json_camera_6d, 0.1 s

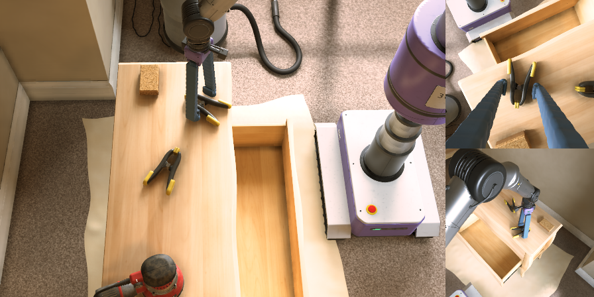R -71 -153 1860, -1 47 88, -49 77 -41, 82. Camera 2458, 2 -47 -88
{"arm": {"position": [-0.071, -0.153, 1.860], "rotation": [0.872, 0.437, -0.222, -0.490, 0.767, -0.414], "gripper": 0.082}}

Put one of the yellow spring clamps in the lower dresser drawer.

{"arm": {"position": [-0.071, -0.153, 1.860], "rotation": [0.876, 0.430, -0.218, -0.482, 0.771, -0.416], "gripper": 0.042}}
